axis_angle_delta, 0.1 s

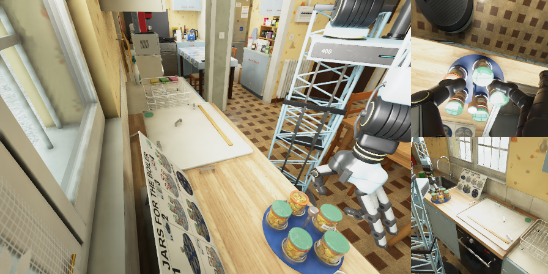R 644 54 131, 0 0 -100, 56 83 0, 54, tips 0 -40 164, 30 123 158, 0 38 165, -30 123 158. Camera 1113 -154 589, -75 -34 -57, -43 90 2

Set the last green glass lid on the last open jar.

position: -2.6 -4.1 2.0; rotation: -0.14 -0.10 -0.99 1.9; gripper: 5.2; thumb: 0.0 0.1 -0.2; index: 0.0 0.1 -0.1; middle: 0.0 -0.1 -0.2; ring: 0.0 0.2 -0.1
